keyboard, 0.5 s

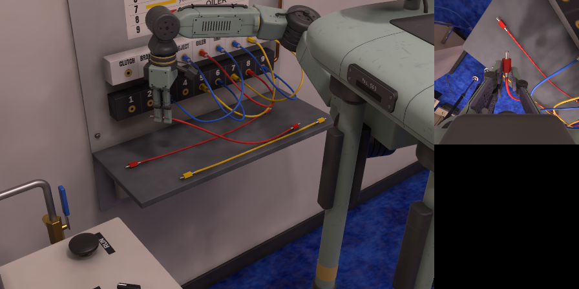R -142 669 1226, -4 100 1, 19 0 98, 14. Base. Camera 1637, 0 53 85, 100 1 0

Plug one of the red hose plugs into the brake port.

> d1 r45 w40 e20 x14
